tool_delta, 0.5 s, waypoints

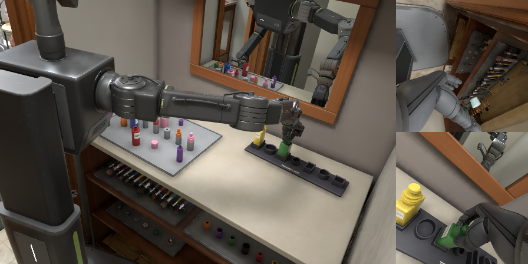R 397 699 1033, 0 100 0, 70 0 71, 18, tips 10 24 104, 20 53 105, 5 55 105, -8 34 51, -17 33 46. L -426 907 940, 90 -22 37, -25 -97 3, 81, tips 13 10 103, 18 -89 104, 3 -90 105, -11 -90 102, -24 -88 86. Base. Camera 1621, 4 56 83, 100 -8 0

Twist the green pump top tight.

R500501500499500545486t506514497i499495499m499493498r500500497l500501497 L501500500500500500500i500500500 B500500500
